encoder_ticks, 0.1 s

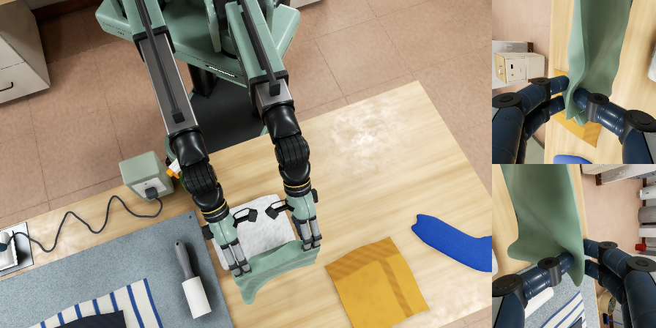R joints -44 94 258 8 -44 0, 649 451 1104, 47 60 -64, 54 38 75, 5, tips 0 -8 142, 12 13 147, -12 14 147. L joints 39 98 45 -1 -56 8, 534 566 1104, 52 43 -74, -48 -57 -67, 3, tips 0 7 143, 12 -12 147, -12 -14 147. Torso joints 707. Camera 700 507 2008, -30 -16 -94, -41 91 -2
1542,3116,258,2137,1542,2052,5,0,-8,142,12,13,147,-12,14,147,2493,3168,45,2042,1411,2142,3,0,7,143,12,-12,147,-12,-14,147,707

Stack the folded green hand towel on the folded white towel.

1563,3089,254,2159,1561,2016,0,0,6,135,12,-4,139,-12,-3,140,2461,3130,43,2017,1440,2182,0,0,-7,135,12,3,139,-12,3,139,707
